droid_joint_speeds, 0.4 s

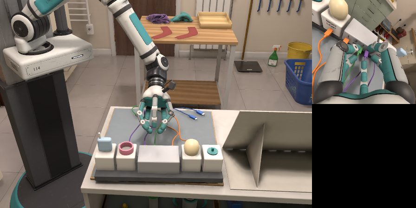R joints -30 48 99 96 -56 68, 690 121 964, 62 -60 -51, -78 -57 -27, 40, tips 0 -28 147, 26 -8 146, 16 23 147, -17 23 147, -27 -9 147. Torso joints 732. Base. Camera 1299 -414 1560, -64 56 -53, 67 75 0

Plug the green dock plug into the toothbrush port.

[-0.02, -0.13, 0.14, -0.03, 0.05, -0.02, 0.74, 0.000, 0.000, 0.000, 0.000, 0.000, 0.000, 0.000, 0.000, 0.000, 0.000, 0.000, 0.000, 0.000, 0.000, 0.000, 0.000, 0.000, 0.000, 0.000]
